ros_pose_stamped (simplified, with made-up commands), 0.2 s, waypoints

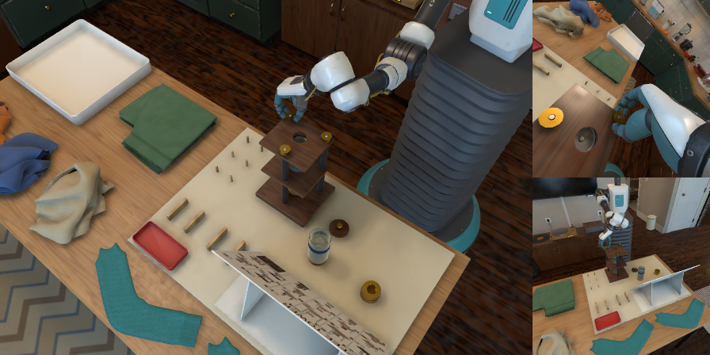R 603 -210 288, 1 1 -100, 20 -98 0, 19, tips 14 29 124, 24 63 125, 6 64 125, -10 41 57, -22 41 51. Base. Camera 1181 375 1199, -36 -44 -83, -74 67 -3
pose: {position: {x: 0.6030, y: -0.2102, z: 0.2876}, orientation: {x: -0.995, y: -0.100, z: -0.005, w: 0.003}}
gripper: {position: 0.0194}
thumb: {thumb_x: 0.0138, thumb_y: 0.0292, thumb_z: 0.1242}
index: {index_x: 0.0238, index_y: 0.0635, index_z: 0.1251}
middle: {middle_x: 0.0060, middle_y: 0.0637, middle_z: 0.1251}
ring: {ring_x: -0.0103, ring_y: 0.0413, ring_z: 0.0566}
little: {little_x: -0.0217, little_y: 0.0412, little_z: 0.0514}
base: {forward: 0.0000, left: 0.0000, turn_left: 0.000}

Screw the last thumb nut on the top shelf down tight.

pose: {position: {x: 0.6029, y: -0.2102, z: 0.2882}, orientation: {x: -1.000, y: -0.004, z: 0.000, w: 0.002}}
gripper: {position: 0.0050}
thumb: {thumb_x: 0.0143, thumb_y: 0.0316, thumb_z: 0.1237}
index: {index_x: 0.0238, index_y: 0.0629, index_z: 0.1246}
middle: {middle_x: 0.0060, middle_y: 0.0632, middle_z: 0.1245}
ring: {ring_x: -0.0098, ring_y: 0.0405, ring_z: 0.0576}
little: {little_x: -0.0211, little_y: 0.0407, little_z: 0.0517}
base: {forward: 0.0001, left: 0.0005, turn_left: -0.001}
